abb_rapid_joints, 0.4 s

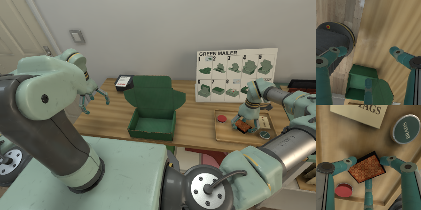R joints 96 58 -116 84 -108 82 15, 510 -437 822, 0 0 -100, -97 26 0, 58, tips 0 -37 146, 31 17 146, -33 20 146. L joints 104 57 -93 114 -119 117 63, 438 293 990, 0 0 -100, 70 71 0, 100, tips 0 58 147, 50 -29 146, -50 -29 146. Torso joints 324. Base. Camera -69 -185 1506, 70 21 -69, 19 -98 -11
T_ROB_R: MoveAbsJ [95.7,58.5,-116.0,83.7,-108.0,81.9,14.9], vmax, fine, tool0;
T_ROB_R: g_MoveTo 57.9;
T_ROB_R: Set_thumb [0.0,-36.8,146.4];
T_ROB_R: Set_index [31.2,17.4,145.7];
T_ROB_R: Set_middle [-32.8,19.7,146.3];
T_ROB_L: MoveAbsJ [103.5,57.3,-92.6,113.6,-119.0,116.7,63.0], vmax, fine, tool0;
T_ROB_L: g_MoveTo 100.2;
T_ROB_L: Set_thumb [0.0,58.3,146.9];
T_ROB_L: Set_index [50.5,-29.1,146.5];
T_ROB_L: Set_middle [-49.9,-29.1,146.2];
Set_torso [323.7];
Set_base [0.0,0.0,0.0];

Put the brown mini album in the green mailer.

T_ROB_R: MoveAbsJ [101.1,59.4,-116.3,86.4,-109.0,87.4,14.8], vmax, fine, tool0;
T_ROB_R: g_MoveTo 43.0;
T_ROB_R: Set_thumb [0.0,-20.9,141.7];
T_ROB_R: Set_index [13.6,7.5,140.0];
T_ROB_R: Set_middle [-13.7,5.8,139.3];
T_ROB_L: MoveAbsJ [103.5,57.3,-92.6,113.7,-119.0,116.7,63.0], vmax, fine, tool0;
T_ROB_L: g_MoveTo 100.5;
T_ROB_L: Set_thumb [0.0,58.5,146.1];
T_ROB_L: Set_index [50.6,-29.1,146.1];
T_ROB_L: Set_middle [-50.3,-29.1,146.2];
Set_base [-0.1,0.0,0.0];
